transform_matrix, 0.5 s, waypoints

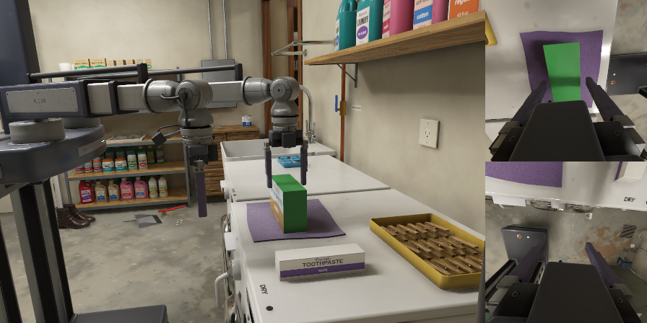R 496 -451 967, 0 0 -100, 0 -100 0, 80. L 717 -330 968, 0 0 -100, -100 -1 0, 80. Camera 514 -1163 1216, 10 97 -22, 99 -12 -5
right matrix: 1.000 0.000 -0.001 0.496 0.000 -1.000 0.001 -0.451 -0.001 -0.001 -1.000 0.967; gripper: 0.080
left matrix: 0.012 -1.000 0.003 0.717 -1.000 -0.012 0.001 -0.330 -0.001 -0.003 -1.000 0.968; gripper: 0.080

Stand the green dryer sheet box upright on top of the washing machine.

right matrix: 1.000 0.000 -0.001 0.497 0.000 -1.000 0.000 -0.451 -0.001 0.000 -1.000 0.937
left matrix: 0.012 -1.000 0.003 0.718 -1.000 -0.012 0.002 -0.330 -0.002 -0.003 -1.000 0.937
